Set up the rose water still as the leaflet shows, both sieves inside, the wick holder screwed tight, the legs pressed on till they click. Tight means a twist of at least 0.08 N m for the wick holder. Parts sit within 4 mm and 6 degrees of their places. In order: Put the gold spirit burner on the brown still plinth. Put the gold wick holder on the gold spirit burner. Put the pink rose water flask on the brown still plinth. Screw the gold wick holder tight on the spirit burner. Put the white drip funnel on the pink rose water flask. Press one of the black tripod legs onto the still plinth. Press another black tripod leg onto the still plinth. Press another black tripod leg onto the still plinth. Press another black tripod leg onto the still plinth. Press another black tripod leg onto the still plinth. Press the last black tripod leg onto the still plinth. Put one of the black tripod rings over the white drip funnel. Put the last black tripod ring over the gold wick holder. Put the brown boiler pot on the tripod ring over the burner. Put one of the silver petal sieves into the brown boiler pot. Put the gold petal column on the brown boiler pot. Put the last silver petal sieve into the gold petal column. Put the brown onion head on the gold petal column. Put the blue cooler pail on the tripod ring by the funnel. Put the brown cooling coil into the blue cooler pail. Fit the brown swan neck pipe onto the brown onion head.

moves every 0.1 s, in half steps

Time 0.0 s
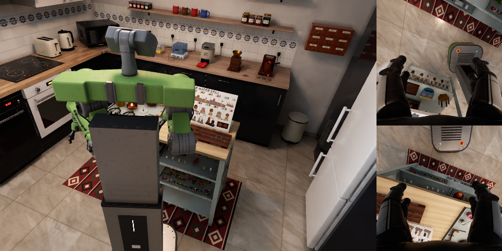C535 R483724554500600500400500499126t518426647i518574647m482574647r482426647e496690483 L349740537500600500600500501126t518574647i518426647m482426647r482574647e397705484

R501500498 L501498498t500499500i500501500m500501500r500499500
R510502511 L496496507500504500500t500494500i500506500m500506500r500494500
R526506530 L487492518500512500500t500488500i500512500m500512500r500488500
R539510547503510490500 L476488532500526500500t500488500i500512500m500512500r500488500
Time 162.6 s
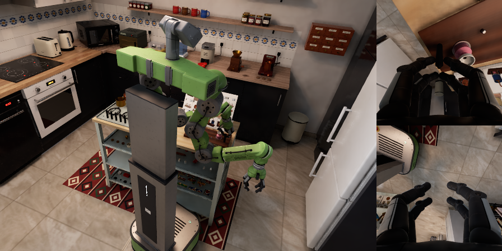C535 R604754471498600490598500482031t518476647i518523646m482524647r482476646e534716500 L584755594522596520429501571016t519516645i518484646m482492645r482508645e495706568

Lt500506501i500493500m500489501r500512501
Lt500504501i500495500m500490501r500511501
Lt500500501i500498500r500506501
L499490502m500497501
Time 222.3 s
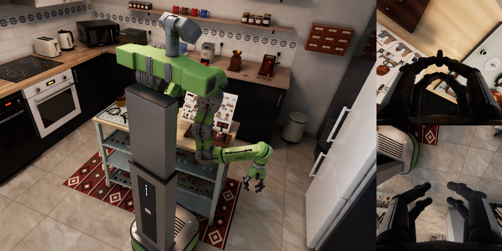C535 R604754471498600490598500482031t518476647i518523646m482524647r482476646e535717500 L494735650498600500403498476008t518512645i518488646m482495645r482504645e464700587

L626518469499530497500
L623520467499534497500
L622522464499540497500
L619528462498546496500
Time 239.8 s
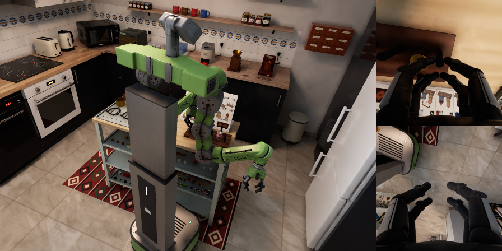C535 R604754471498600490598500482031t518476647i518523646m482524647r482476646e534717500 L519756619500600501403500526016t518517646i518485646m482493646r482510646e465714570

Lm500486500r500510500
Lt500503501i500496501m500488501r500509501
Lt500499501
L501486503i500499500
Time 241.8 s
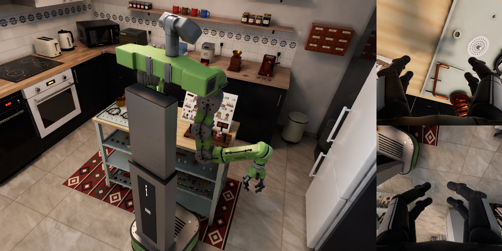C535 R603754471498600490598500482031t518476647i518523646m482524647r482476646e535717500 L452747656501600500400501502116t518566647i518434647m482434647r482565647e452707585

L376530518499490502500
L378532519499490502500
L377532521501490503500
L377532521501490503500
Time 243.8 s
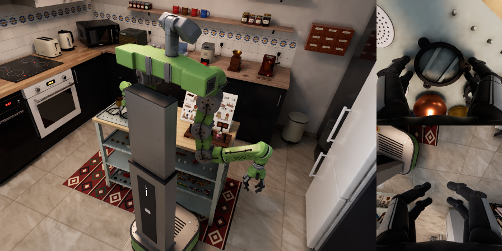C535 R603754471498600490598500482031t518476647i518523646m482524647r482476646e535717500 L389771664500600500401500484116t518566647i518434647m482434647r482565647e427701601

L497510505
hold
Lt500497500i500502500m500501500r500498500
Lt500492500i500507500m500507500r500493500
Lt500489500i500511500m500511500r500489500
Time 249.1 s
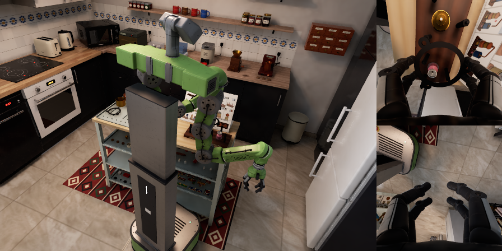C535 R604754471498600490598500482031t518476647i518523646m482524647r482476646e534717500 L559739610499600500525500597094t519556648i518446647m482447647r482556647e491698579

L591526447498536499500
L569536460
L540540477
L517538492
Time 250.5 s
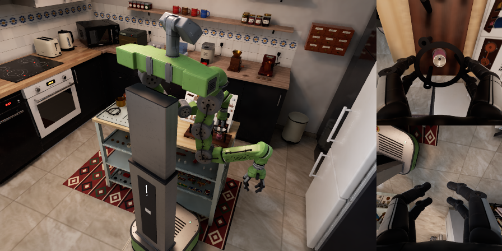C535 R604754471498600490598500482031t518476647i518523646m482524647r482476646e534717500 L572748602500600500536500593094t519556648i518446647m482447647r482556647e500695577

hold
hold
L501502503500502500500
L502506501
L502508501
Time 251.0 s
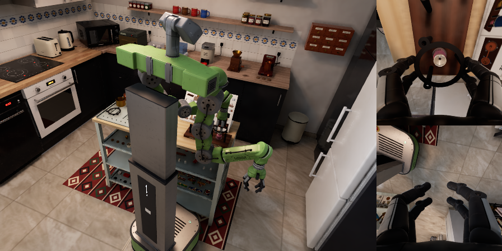C535 R604754471498600490598500482031t518476647i518523646m482524647r482476646e534717500 L572748602500600500536500593094t518557648i518446647m482447647r482556647e500695577

L502510501
L501512503
L499512502
L498512503
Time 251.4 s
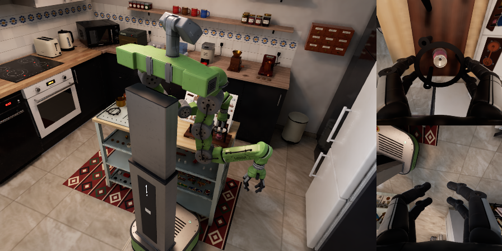C535 R604754471498600490598500482031t518476647i518523646m482524647r482476646e534717500 L572750602500600500536500593094t518557648i518446647m482447647r482556647e500696577

L498512503
L498514503
L501514503
hold
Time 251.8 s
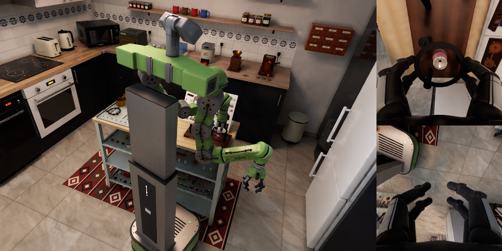C535 R604754471498600490598500482031t518476647i518523646m482524647r482476646e534717500 L572752602500600500536500593095t518557648i518446647m482447647r482556647e500696577

L501506503
hold
hold
L501502503
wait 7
Lt500493501i501514501m501513501r501483501
Lt500498500i500504500m500504500r500495500
Lt500501500i500499500m500499500r500501500
Lt500501500i500499500m500499500r500501500
Lt500502500i500498500m500498500r500502500
Lt500502500i500498500m500498500r500502500
Lt500506500i500493500m500493500r500506500
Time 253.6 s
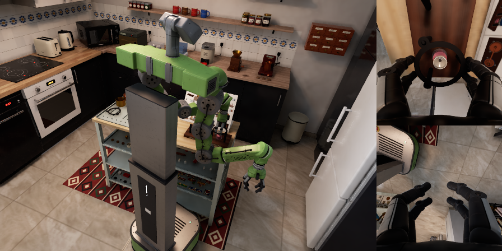C535 R604754471498600490598500482031t518476647i518523646m482524647r482476646e534717500 L572752602500600500536500593100t519559647i518443647m482444647r482559646e500696577

Lt500507499i500492500m500492500r500506500
Lt500504499
hold
hold
hold
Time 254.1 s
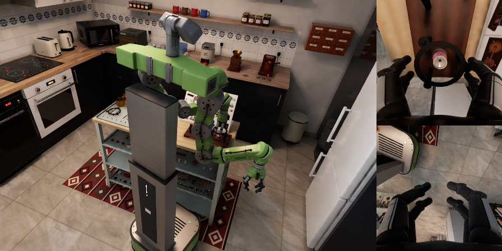C535 R604754471498600490598500482031t518476647i518523646m482524647r482476646e534717500 L572752602500600500536500593113t519565647i518436647m482436647r482564647e500696577

L498498503
L498478503
L490456508t500498500i500501499m500501499r500498500
L469444528t500494501i500505501m500505501r500494501
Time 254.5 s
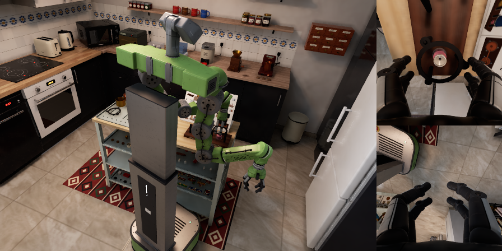C535 R604754471498600490598500482031t518476647i518523646m482524647r482476646e534717500 L571747602500600500537500593113t519564647i518436647m482436647r482564647e499695577

L443442547500496500500t500498500i500501500m500501500r500499500
L418458565499476502500
L404476577499458502500
L395490584499450502500t500501500
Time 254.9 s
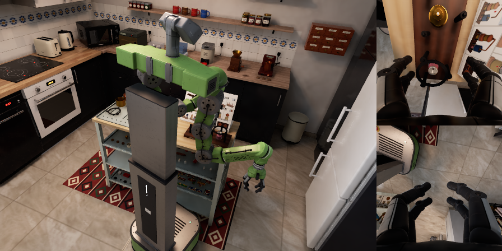C535 R603754471498600490598500482031t518476647i518523646m482524647r482476646e534717500 L556737614501600500522499597109t519562647i518438647m482438647r482562647e490696580

L394498585499452502500
L395504584499456502500
L396508582499458502500
L393510580499458502500
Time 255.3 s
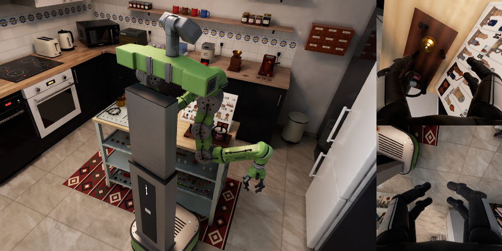C535 R604754471498600490598500482031t518476647i518523646m482524647r482476646e534717500 L535737630501600500490500600110t519563647i518437647m482438647r482563647e479699583

L389512578499458502500
L388512572499458502500
L384512568502456501500
L383510562501456503500
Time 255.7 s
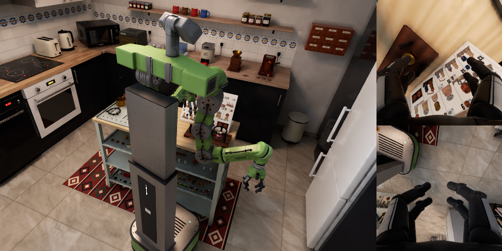C535 R603754471498600490598500482031t518476647i518523646m482524647r482476646e534717500 L512738644502600500461501592110t519563647i518437647m482438647r482563647e470701586

L380510555499454502500
L378510550499454502500
L375512543501452503500
L373510535500450504500
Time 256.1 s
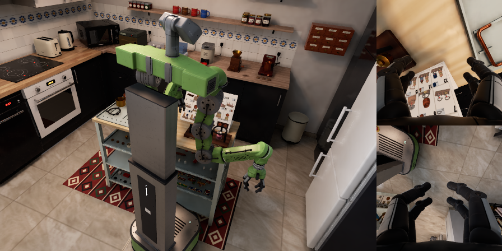C535 R604754471498600490598500482031t518476647i518523646m482524647r482476646e535717500 L486739654502600500433501574110t519563647i518437647m482438647r482563647e462702588

L372510525498450503500
L370512514498450503500
L369512507501450503500
L369510495501450503500
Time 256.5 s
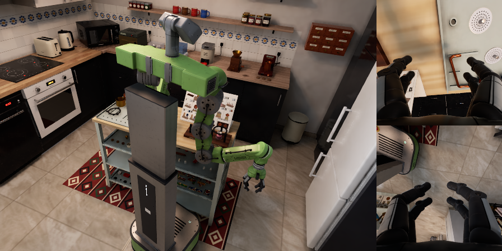C535 R604754471498600490598500482031t518476647i518523646m482524647r482476646e535717500 L460740657501600500411501545110t519563647i518437647m482438647r482563647e454703587

L372510483498450503500
L374512472498452503500
L376512465499454502500
L380512455499454502500
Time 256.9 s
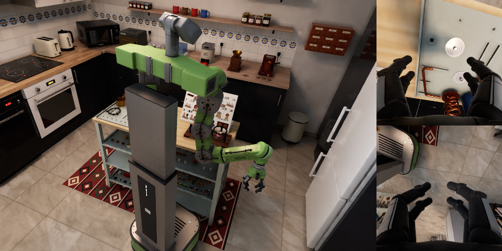C535 R603754471498600490598500482031t518476647i518523646m482524647r482476646e535717500 L433741651501600499401501513110t519563647i518437647m482438647r482563647e447704583

L382510447499456502500
L386512438499458502500
L389510432501458503500
L391510429499458502500
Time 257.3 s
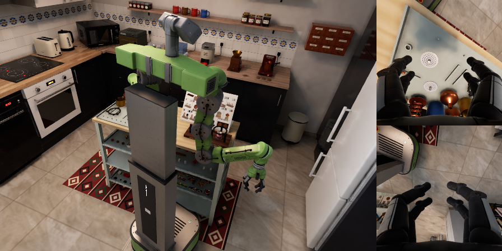C535 R603754471498600490598500482031t518476647i518523646m482524647r482476646e535717500 L410742638501600500402501482110t519563647i518437647m482438647r482563647e442706576

L392510427498458503500
L395512427498454503500
L398512429499450502500
L406508436499458502500
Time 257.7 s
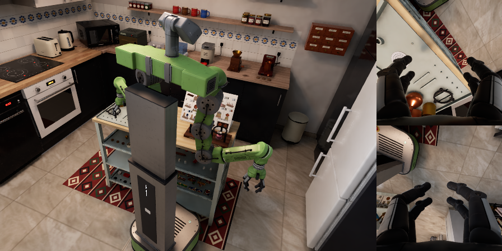C535 R604754471498600490598500482031t518476647i518523646m482524647r482476646e535717500 L388744622501600501413501451110t519563647i518437647m482438647r482563647e438707573

L417508445499472502500
L437508457499486502500
L457508471
L478506486
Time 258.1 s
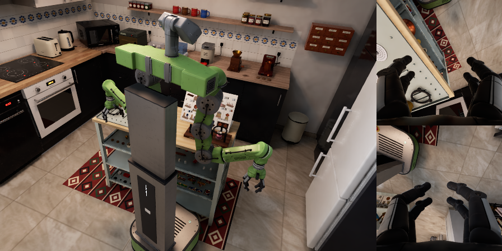C535 R603754471498600490598500482031t518476647i518523646m482524647r482476646e535717500 L375744612501600501420501439110t519563647i518437647m482438647r482563647e433707572

hold
hold
hold
hold
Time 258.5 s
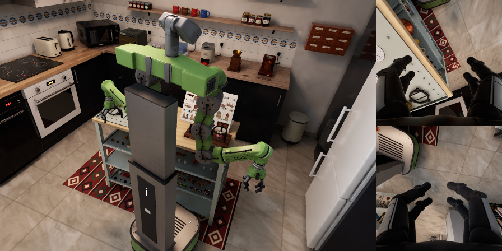C535 R604754471498600490598500482031t518476647i518523646m482524647r482476646e535717500 L374744612500600500420500440110t519563647i518437647m482438647r482563647e433706572

hold
L497506505
hold
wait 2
B498503497
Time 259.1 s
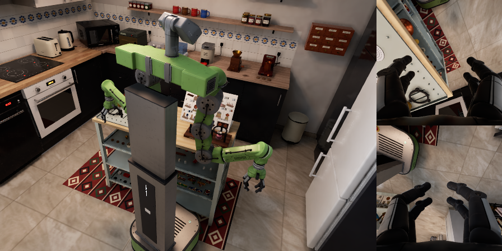C535 R603754471498600490598500482031t518476647i518523646m482524647r482476646e535717500 L373744612500600500420500440110t519563647i518437647m482438647r482563647e432706572

B494510490
B488520480
B482530470
B476539461
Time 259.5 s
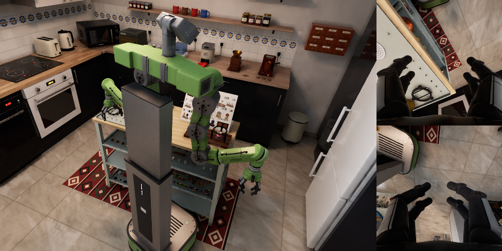C535 R594755465497600490597501477031t518476647i518523646m482524647r482476646e525717498 L371744618499600500417500444110t519563647i518437647m482438647r482563647e427706575

B472547453
L495508504 B469553447
B467558442
B466560440
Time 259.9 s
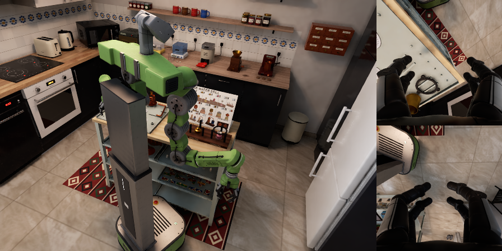C535 R560754452497600491593500463031t518476647i518523646m482524647r482476646e498717494 L362744636500600500410500457110t519563647i518437647m482438647r482563647e412707585

B466561439
B467559441
B468556443
B470551449
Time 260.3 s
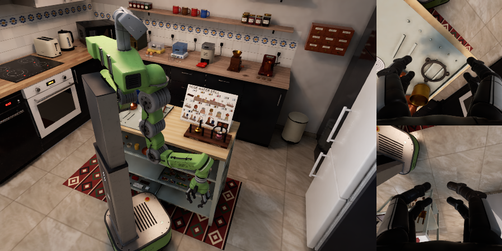C535 R521754444495600492585500448031t518476647i518523646m482524647r482476646e468717495 L357745658500600500404500472110t519563647i518437647m482438647r482563647e398707599

B474545455
B479536464
B484526473
B490516483
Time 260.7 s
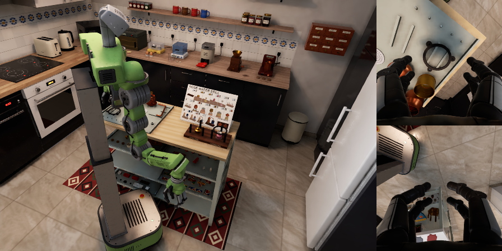C535 R495754442494600492579500439031t518476647i518523646m482524647r482476646e448717498 L355745673500600500401500483110t519563647i518437647m482438647r482563647e390707609

B496507492
hold
hold
hold
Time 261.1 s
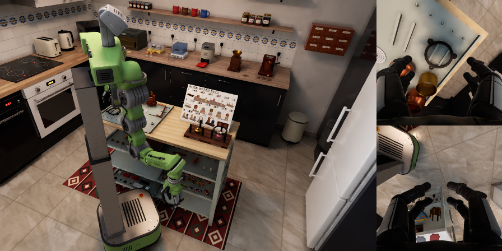C535 R493754441494600493578500438031t518476647i518523646m482524647r482476646e446717499 L357744674500600500401500485110t519563647i518437647m482438647r482563647e390707611

hold
hold
hold
hold
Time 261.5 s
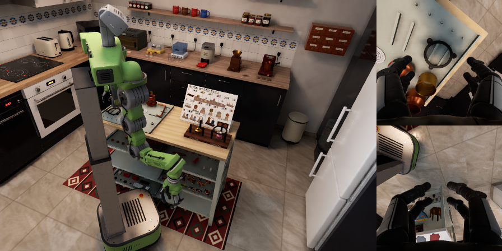C535 R492754441494600492578500438031t518476647i518523646m482524647r482476646e445717499 L356745674500600500401500484110t519563647i518437647m482438647r482563647e389707611

hold
hold
hold
R500504504 L500510504
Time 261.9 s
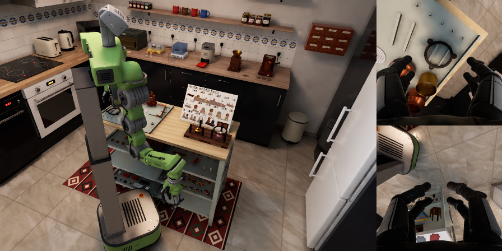C535 R493754441494600492578500438031t518476647i518523646m482524647r482476646e445717499 L356744674500600500401500485110t519563647i518437647m482438647r482563647e389707611

R500516504e503516495 L500522504e502516489
R500528504e506530494 L500534504e502530489
R501530503e506534494 L501534503e502532489
R502516501 L502520504
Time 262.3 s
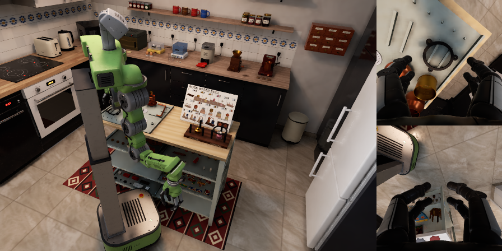C535 R492759441494600492578500438031t518476647i518523646m482524647r482476646e445722499 L356749674500600500401500484110t519563647i518437647m482438647r482563647e389711611

hold
hold
hold
hold
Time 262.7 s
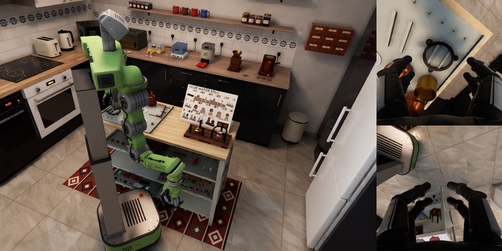C535 R492759441494600492578500438031t518476647i518523646m482524647r482476646e445722499 L356750674500600500401500485110t519563647i518437647m482438647r482563647e389712611

L501516517500498504500
R502502504 L504532528499498506500
L503556523499500502500
L500572507500500496500
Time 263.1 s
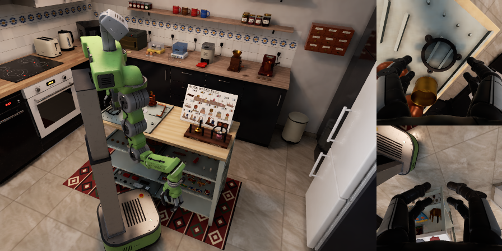C535 R492759441494600492578500438031t518476647i518523646m482524647r482476646e445722499 L357757677499600499401499484110t519563647i518437647m482438647r482563647e389714613

L498570499
L498554499
L499530502
hold
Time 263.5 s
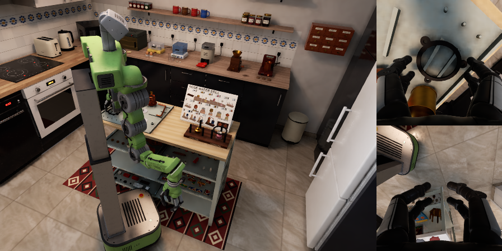C535 R492759441494600492578500438031t518476647i518523646m482524647r482476646e445722499 L356766677500600500401500484110t519563647i518437647m482438647r482563647e390716611

hold
L502506504
hold
L501506503
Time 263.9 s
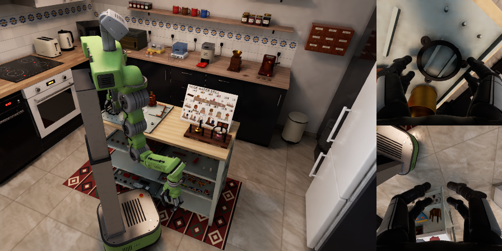C535 R492759441494600492578500438031t518476647i518523646m482524647r482476646e445722499 L357766677500600500401500484110t519563647i518437647m482438647r482563647e390716611

L501516503
L502526501
L503528502
L501524503500502500500
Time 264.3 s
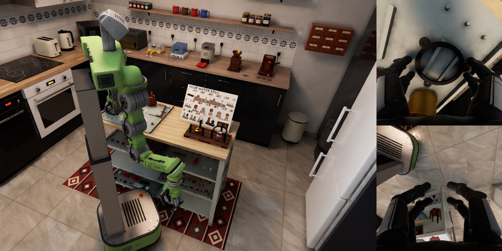C535 R492759441494600492578500438031t518476647i518523646m482524647r482476646e445722499 L357770677500600500401500484110t519563647i518437647m482438647r482563647e390717610

L500518504
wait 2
Lt500497500i500501500m500502500r500497500
Lt500491500i500507500m500507500r500492500
Lt500488500i500511500m500511500r500488500
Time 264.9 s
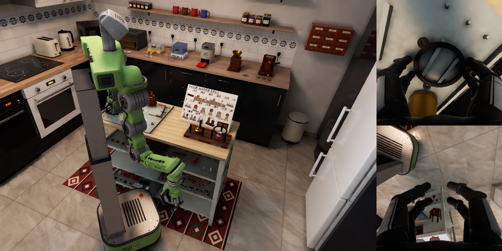C535 R492759441494600492578500438031t518476647i518523646m482524647r482476646e445722499 L357771677500600500401500484105t519560647i518439647m482440647r482560647e390717610

Li500511500m500511500r500488500
Lt500505500i500499500m500499500r500496500
Lt500500501i500507501m500508501r500492501
Lt500493501i500516501m500517501r500484501
Lt500486501i500523500m500524500r500477500
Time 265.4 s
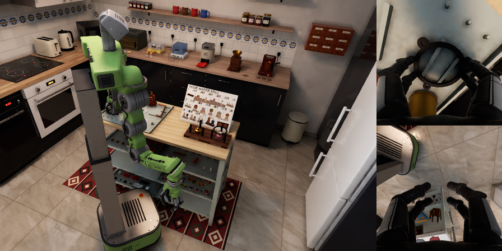C535 R492759441494600492578500438031t518476647i518523646m482524647r482476646e445722499 L357771677500600500401500485094t519556647i518445647m482446647r482555646e390717610

L501504503r500476500
Lm500521500
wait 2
L501484503
L502460504
L504432505
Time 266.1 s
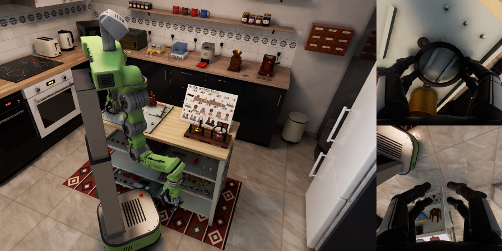C535 R492759441494600492578500438031t518476647i518523646m482524647r482476646e445722499 L357767677500600500401500485094t519556647i518446647m482446647r482555646e390717610

L511416505498502499500
L523404509499516497500
Re503502495 L537406513503532495500e502452501
Re506504494 L552420518504550493500e510440492
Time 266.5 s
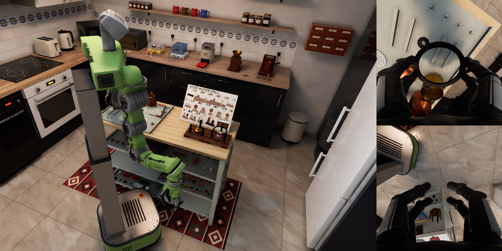C535 R492759441494600492578500438031t518476647i518523646m482524647r482476646e445723499 L361748678501600502400501495094t519556647i518446647m482446647r482555646e390711612

Re506504494 L566440519505562491500e514438485
Re506504494 L590462517506566490500e521446477
L612478516506562490500e527462472
L625492513505556491500e529482471
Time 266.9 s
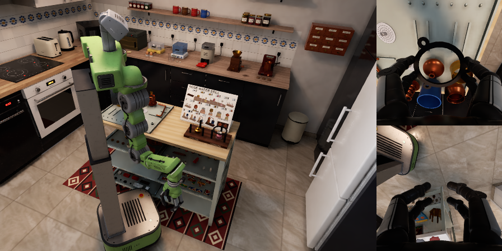C535 R492759441494600492578500438031t518476647i518523646m482524647r482476646e445723499 L379738681508600504408506539094t519556647i518446647m482446647r482555646e394700611

L629502511506550494500e528498473
L631510507505544496500e527508474
L632512506504540498500e524510480
L633516501504536498500e524512484
